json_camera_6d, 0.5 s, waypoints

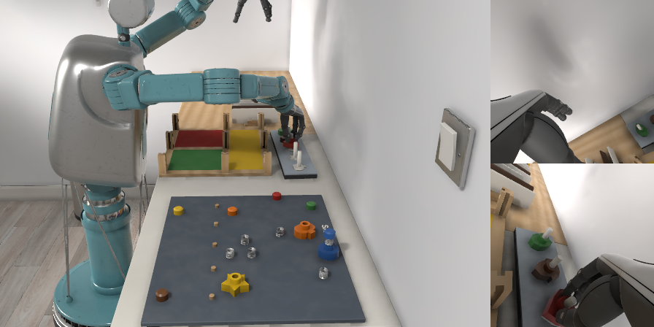R 154 -88 1641, 2 90 43, 70 -32 64, 17, tips 14 28 125, 22 61 126, 4 59 126. L 24 -499 1700, 0 91 41, -97 10 -23, 96, tips 15 12 123, 21 -106 124, 4 -106 125. Base. Camera 652, 0 -91 -41
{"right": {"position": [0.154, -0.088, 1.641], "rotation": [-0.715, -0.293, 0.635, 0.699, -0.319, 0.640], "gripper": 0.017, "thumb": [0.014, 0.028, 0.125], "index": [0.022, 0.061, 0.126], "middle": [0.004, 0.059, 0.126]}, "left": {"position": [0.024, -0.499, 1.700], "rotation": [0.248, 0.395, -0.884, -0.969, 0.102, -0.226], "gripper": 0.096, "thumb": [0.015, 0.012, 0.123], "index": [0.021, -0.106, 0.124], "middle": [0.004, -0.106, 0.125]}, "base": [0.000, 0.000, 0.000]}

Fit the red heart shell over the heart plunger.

{"right": {"position": [0.155, -0.079, 1.644], "rotation": [-0.715, -0.292, 0.635, 0.699, -0.320, 0.640], "gripper": 0.002, "thumb": [0.015, 0.035, 0.123], "index": [0.021, 0.057, 0.124], "middle": [0.004, 0.057, 0.125]}, "left": {"position": [0.024, -0.499, 1.700], "rotation": [0.248, 0.395, -0.885, -0.969, 0.102, -0.226], "gripper": 0.096, "thumb": [0.015, 0.012, 0.123], "index": [0.021, -0.106, 0.124], "middle": [0.004, -0.106, 0.125]}, "base": [0.000, 0.000, 0.000]}
